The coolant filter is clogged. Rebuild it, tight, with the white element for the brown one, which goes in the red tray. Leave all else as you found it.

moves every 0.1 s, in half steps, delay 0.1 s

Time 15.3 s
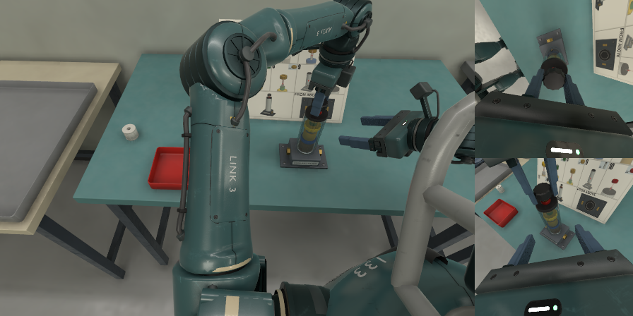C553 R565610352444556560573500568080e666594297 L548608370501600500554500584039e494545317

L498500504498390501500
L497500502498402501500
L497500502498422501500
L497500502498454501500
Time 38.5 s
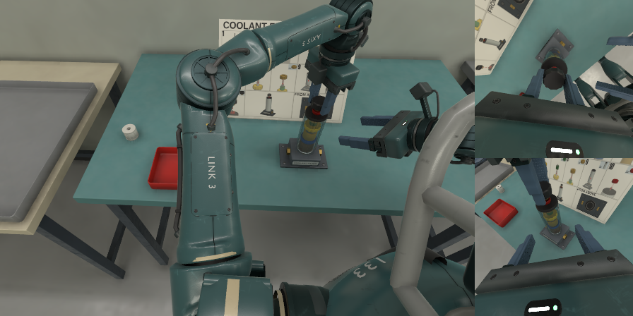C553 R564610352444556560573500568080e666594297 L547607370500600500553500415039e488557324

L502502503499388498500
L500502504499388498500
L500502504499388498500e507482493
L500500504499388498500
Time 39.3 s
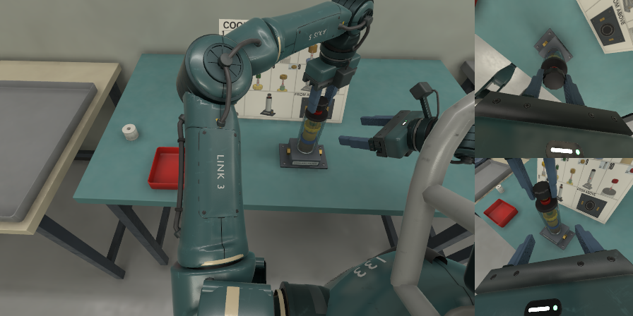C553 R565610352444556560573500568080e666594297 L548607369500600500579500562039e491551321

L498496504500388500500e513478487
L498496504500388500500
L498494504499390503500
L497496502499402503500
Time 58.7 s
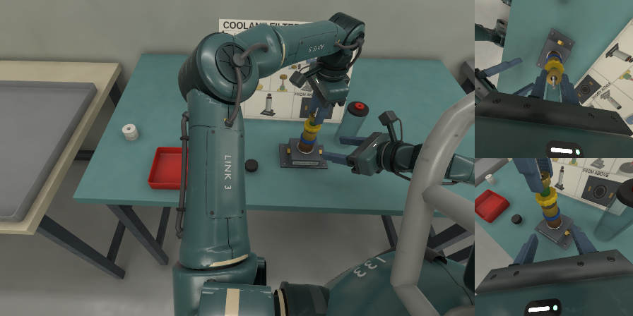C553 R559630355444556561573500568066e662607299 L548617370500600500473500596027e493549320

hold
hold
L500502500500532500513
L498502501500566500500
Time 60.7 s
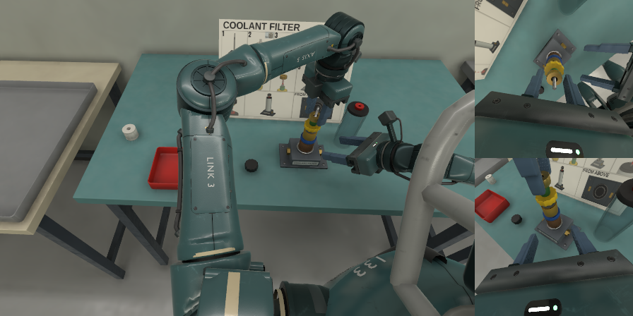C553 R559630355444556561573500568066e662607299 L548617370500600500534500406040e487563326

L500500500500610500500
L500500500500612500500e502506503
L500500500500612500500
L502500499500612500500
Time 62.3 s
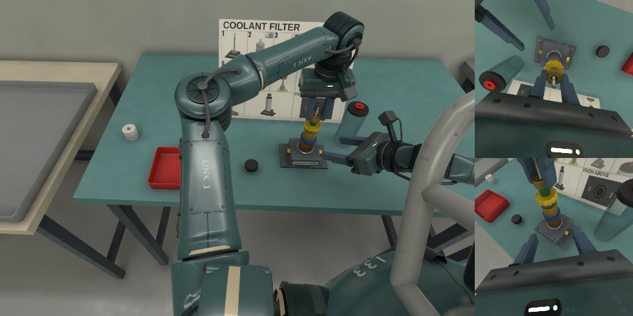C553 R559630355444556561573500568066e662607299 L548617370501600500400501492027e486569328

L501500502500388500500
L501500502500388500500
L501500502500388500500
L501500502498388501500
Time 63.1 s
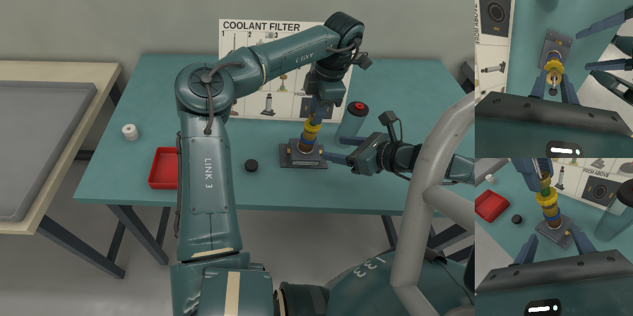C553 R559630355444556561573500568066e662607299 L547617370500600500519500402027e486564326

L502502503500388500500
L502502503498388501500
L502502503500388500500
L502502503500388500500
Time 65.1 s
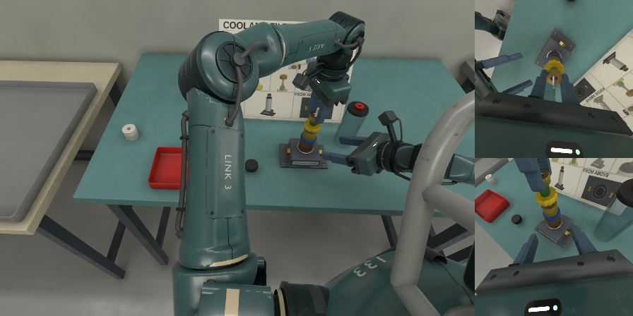C553 R559630355444556561573500568066e662607299 L548616370500600500466500594027e493549320

L500502500500566500500
L498502501500590500500
L500500500500604500500
L500500500500610500500e493514507
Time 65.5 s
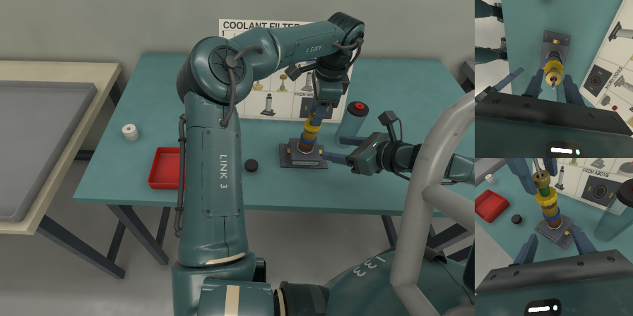C553 R559630355444556561573500568066e662607299 L548617370500600500518500598040e491552321

L500500500500612500500
L500500500500612500500
L500500500500612500500
L501500502502612499500
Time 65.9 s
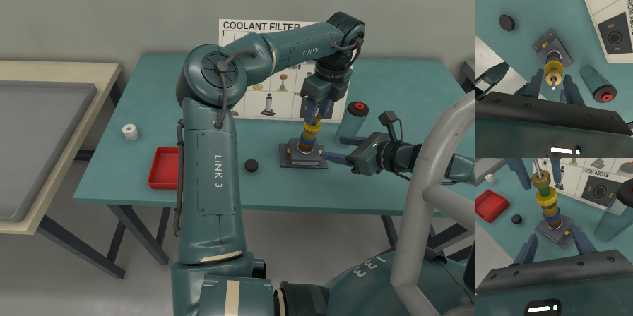C553 R559630355444556561573500568066e662607299 L548617370500600500585500553040e489555323

L500498500501612497500
L500500500500612500500
L500500500500610500500e498510504
L500500500500610500500
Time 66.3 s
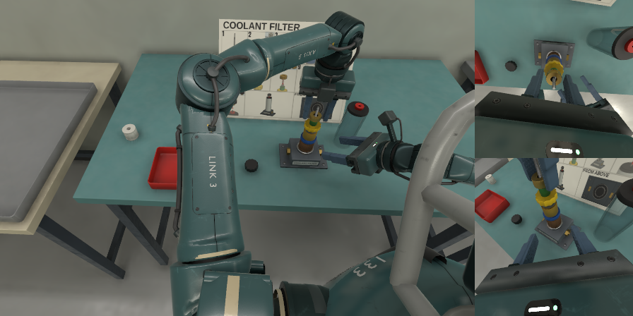C553 R559630355444556561573500568066e662607299 L548617370500600500596500472040e488559325

L500498500500612500500
L500500500500612500500
L500502500502612499500
L500500500502612499500
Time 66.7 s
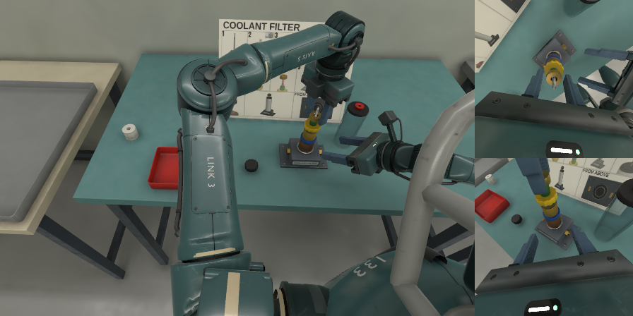C553 R559630355444556561573500568066e662607299 L548617370500600500544500410040e487562326

L500500500500610500500
L501500502500610500500e502508503
L500500500500612500500
L500500500500612500500
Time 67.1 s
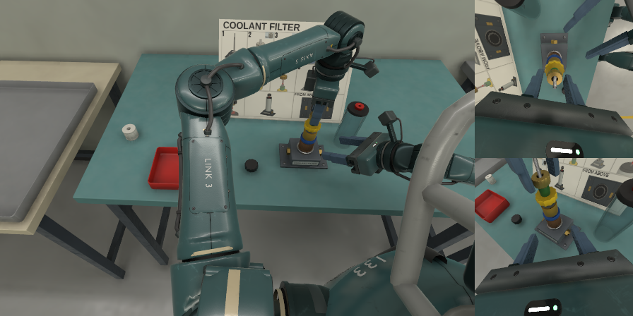C553 R559630355444556561573500568066e662607299 L548617370500600500463500407040e486565327

L500500500500612500500
L500500500500612500500
L500500500500612500500
L500500500500610500500
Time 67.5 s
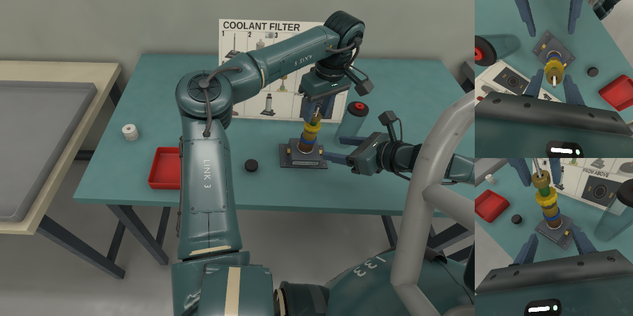C553 R559630355444556561573500568066e662607299 L548617370500600500406500465040e486568327

L500500500500608500500e500502500
L500502500502598499500
L500500500502574499478
L500500500500514500500
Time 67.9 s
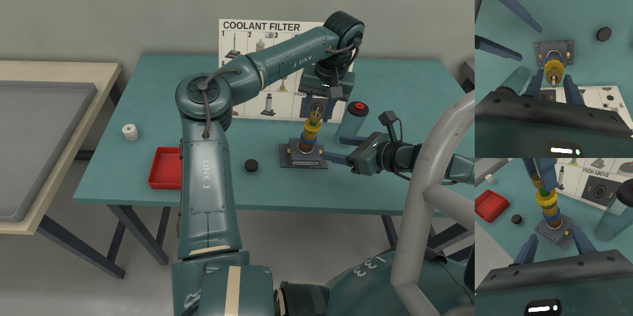C553 R559630355444556561573500568066e662607299 L548617370501600500408501539040e486569328

L500500500498454501500
L500500500498414501500
L500500500500394500500
L500500500500388500500
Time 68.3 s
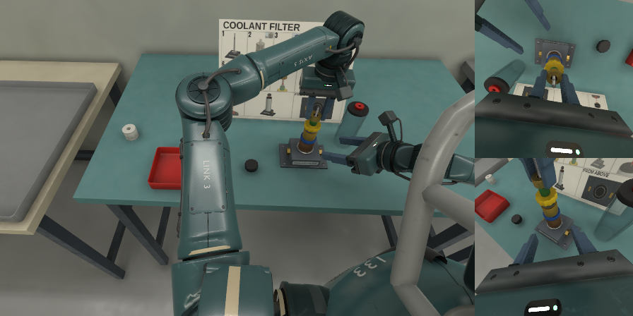C553 R559630355444556561573500568066e662607299 L548617370500600500400500502027e486569328

L500500500500388500500
L500500500500388500500e502484496
L500500500498390501500
L503500501498390501500
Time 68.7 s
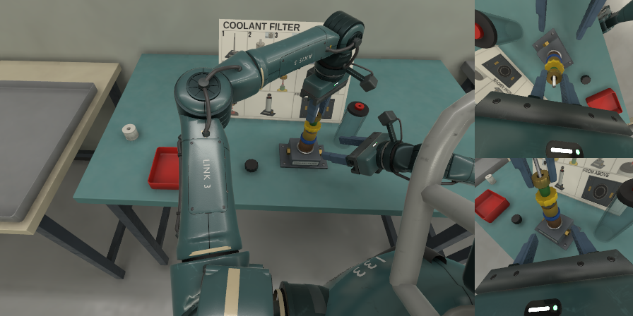C553 R559630355444556561573500568066e662607299 L547617370500600500432500427027e486567327

L503500501500388500500
L503500501500388500500
L503500501500388500500
L503500501500388500500
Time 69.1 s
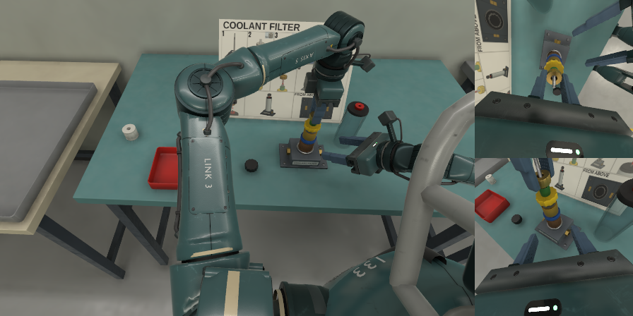C553 R559630355444556561573500568066e662607299 L547616370500600500508500400027e486564326

L504500502499388498500e506482494
L502500503499388498500
L502500503500388500500
L502500503500388500500
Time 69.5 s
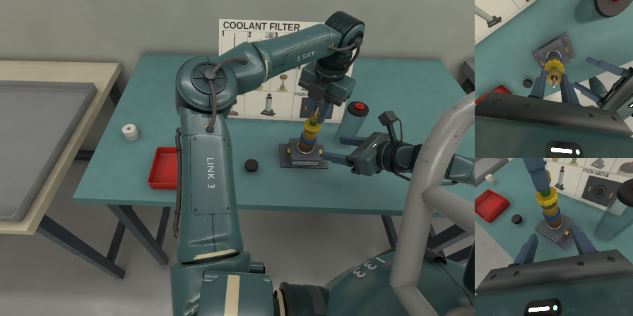C553 R559630355444556561573500568066e662607299 L547616369500600500579500439027e487561325

L502500503500388500500
L502502503500388500500
L500502504500388500500
L500502504500388500500e509480492
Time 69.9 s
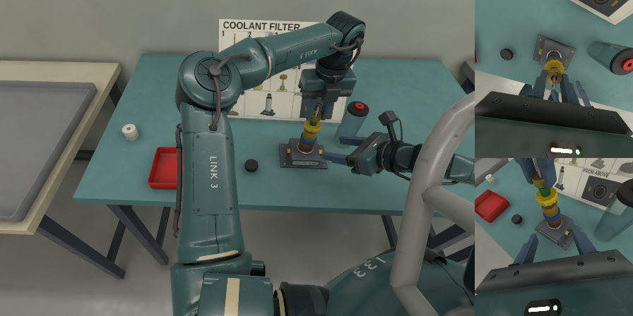C553 R559629355444556561573500568066e662607299 L548616369500600500598500518027e488558324

L500502504500388500500
L499502503500388500500
L499502503500388500500
L499502503500388500500
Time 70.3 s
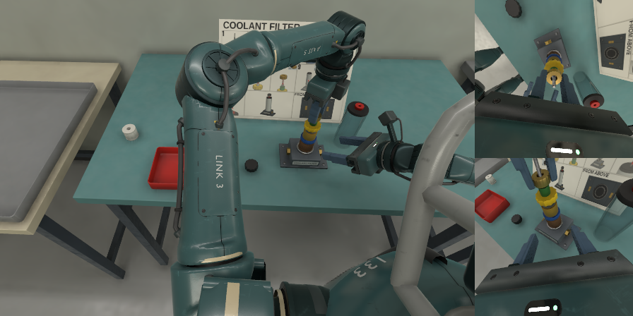C553 R559630355444556561573500568066e662607299 L548616370500600500552500585027e490554322

L499502503500390500500
L498502501500404500500
L498502501500422500500
L498502501498454501500
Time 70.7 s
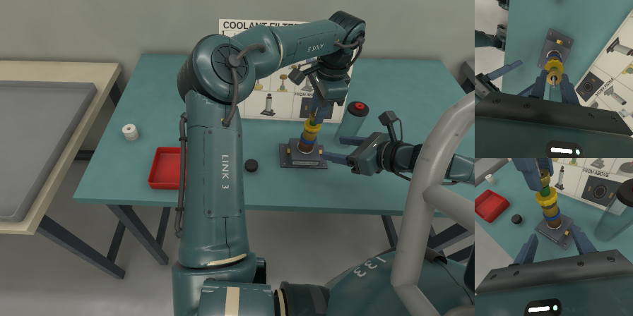C553 R559630355444556561573500568066e662607299 L548616370500600500480500598027e492551321

L498502501500484500500
hold
hold
L498502501500532500513
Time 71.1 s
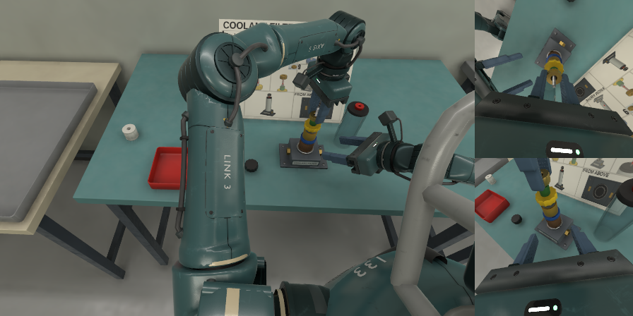C553 R559630355444556561573500568066e662607299 L548616370500600500467500594027e492550320

L498502501500566500500
L500500500499590498500e493512507
L502500499500604500500
L502498499500612500500
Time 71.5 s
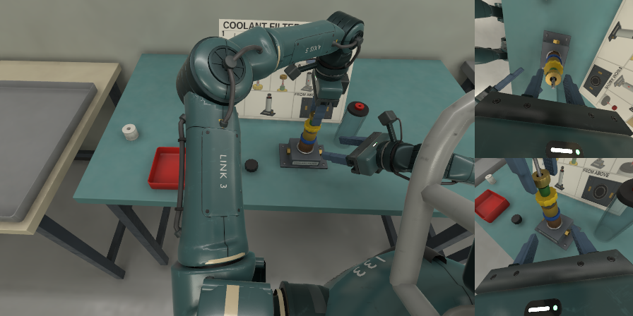C553 R559630355444556561573500568066e662607299 L548616370500600500518500598040e491552321

L500500500500612500500
L498500501500612500500
L500500500502612499500
L500500500502610499500
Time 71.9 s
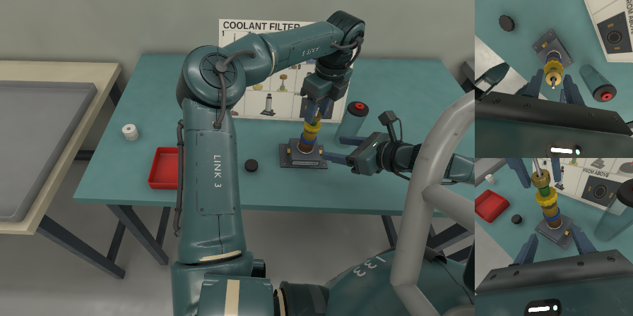C553 R559630355444556561573500568066e662607299 L548616370500600500585500552040e489556323

L500500500500610500500
L500500500500612500500e498510504
L500500500500612500500
L500500500500612500500
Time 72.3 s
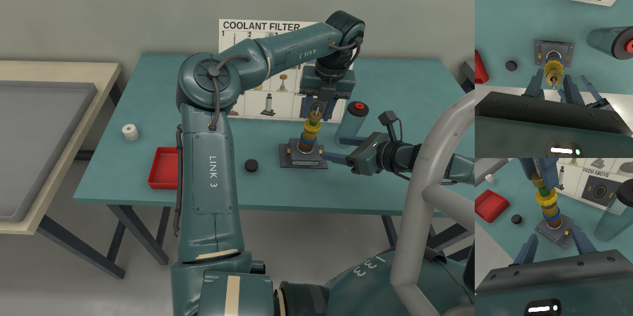C553 R559630355444556561573500568066e662607299 L548616370500600500596500472040e488559324

L500500500500612500500
L501500502502612499500
L500500500500610500500
L500500500500610500500
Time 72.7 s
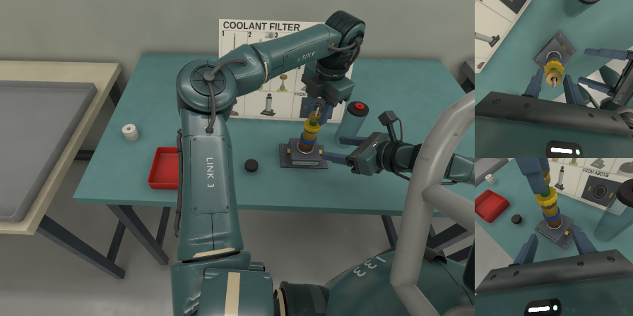C553 R559630355444556561573500568066e662607299 L548616370500600500543500410040e487563326

L500500500500612500500e497508502
L500500500500612500500
L500500500500612500500
L500502500500612500500
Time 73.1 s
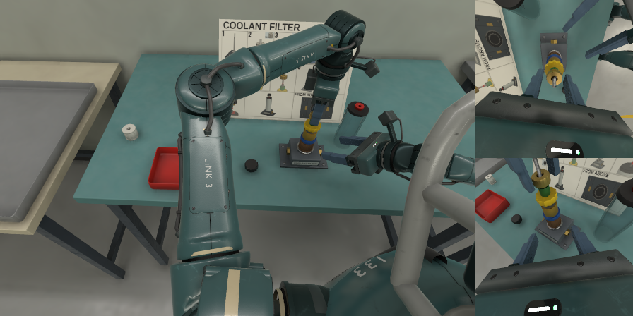C553 R559630355444556561573500568066e662607299 L548616370500600500462500407040e486565326

L500500500500610500500
L500500500500610500500
L500500500500612500500
L500500500500612500500e500502500
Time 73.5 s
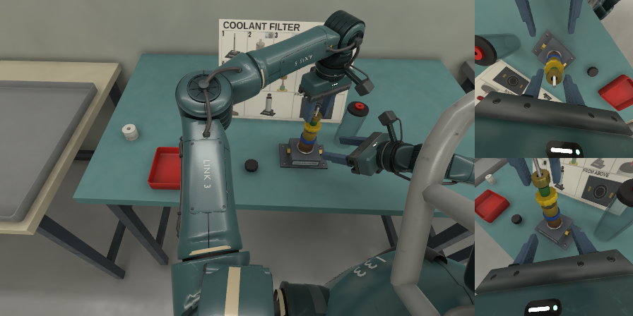C553 R559630355444556561573500568066e662607299 L548616370500600500406500465040e486568327

L500500500500610500500
L500500500500598500500
L500500500500574500478
L500500500500514500500
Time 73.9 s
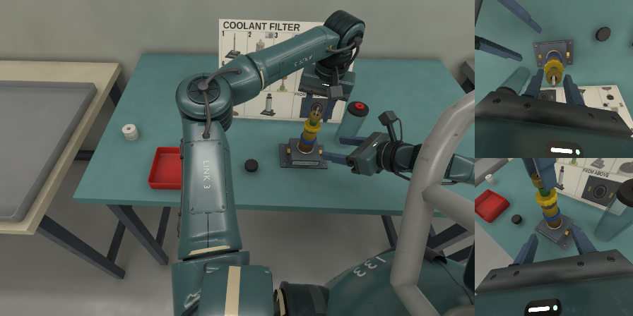C553 R559630355444556561573500568066e662607299 L548616370500600500408500540039e486569328

L500500500500452500500
L498500501500414500500
L500500500500396500500
L500500500500388500500
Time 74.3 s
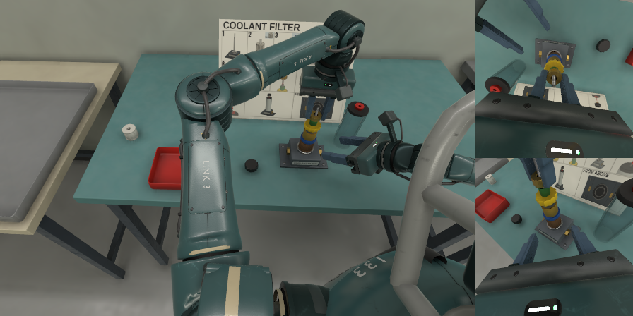C553 R559630355444556561573500568066e662607299 L548616370500600500400500503027e486569328

L500502500500388500500
L500502500498388501500e501484494
L501502502498388501500
L501502502500388500500
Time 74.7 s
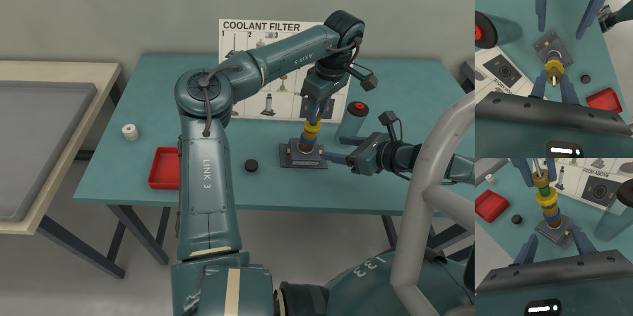C553 R559629355444556561573500568066e662607299 L547616370500600500431500428027e486567327

L501502502500388500500
L501502502500388500500
L501502502500390500500
L501502502500388500500
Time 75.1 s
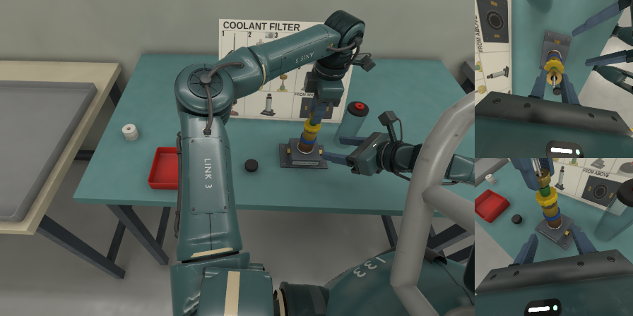C553 R559630355444556561573500568066e662607299 L547616370500600500507500400027e486564326

L501502502499388498500
L502502503499388498500e507484496
L502502503498388501500
L502502503500388500500
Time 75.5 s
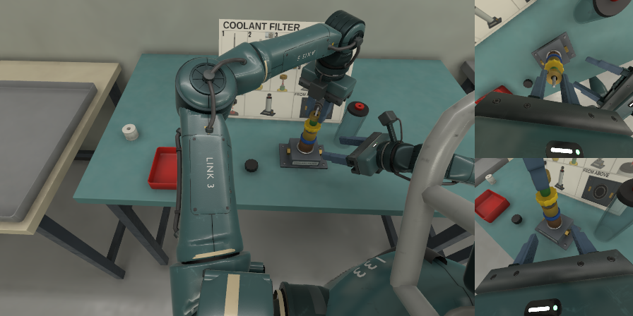C553 R559630355444556561573500568066e662607299 L547616369500600500579500439027e487561325

L502502503500388500500
L502502503500388500500
L500502504500388500500
L500500504500388500500e506480491
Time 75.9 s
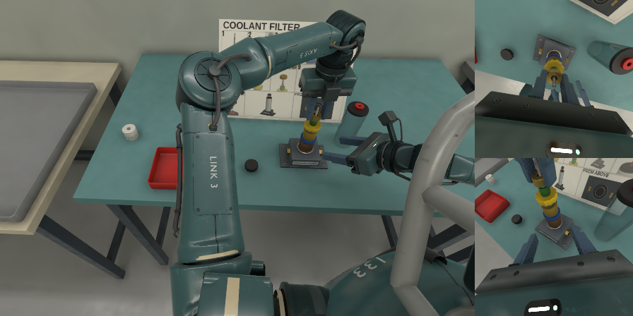C553 R559629355444556561573500568066e662607299 L548616369500600500598500517027e488558324

L499500503500388500500
L499498503500388500500
L501498502500388500500
L501496502500388500500
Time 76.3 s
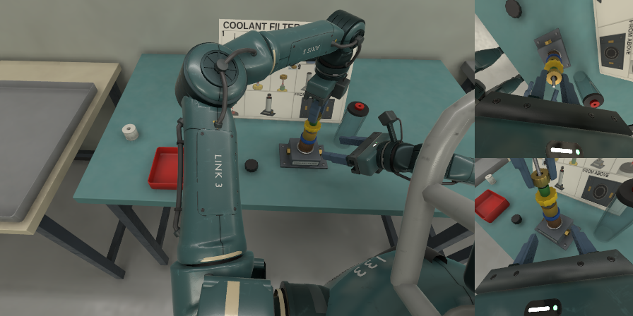C553 R559630355444556561573500568066e662607299 L548616370500600500553500585027e489554323

L498496501500392500500
L498496501498404501500
L500496500498422501500e514482489
L500498500500454500500
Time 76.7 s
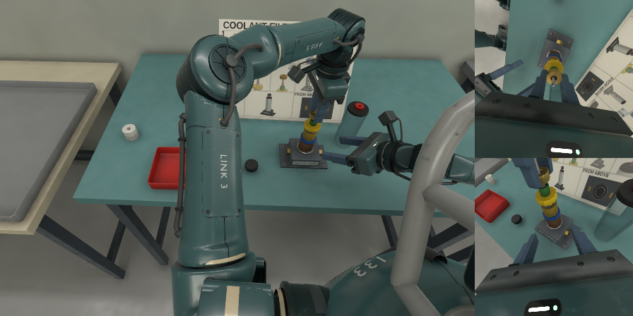C553 R559630355444556561573500568066e662607299 L548615370501600499480501598027e491551321

L500500500501484502500
L500500500
L500500500500500500500
hold
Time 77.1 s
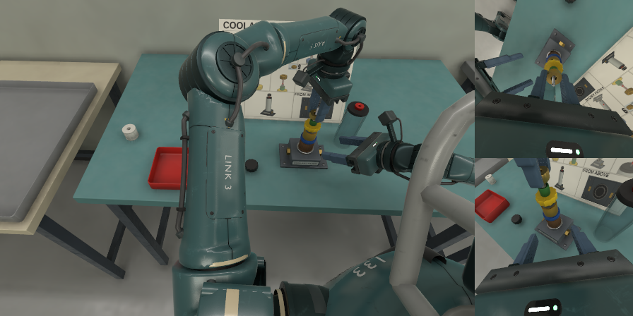C553 R559630355444556561573500568066e662607299 L548615370500600500467500594027e493549320

L500494500
L500484500
L502468499
L500458500
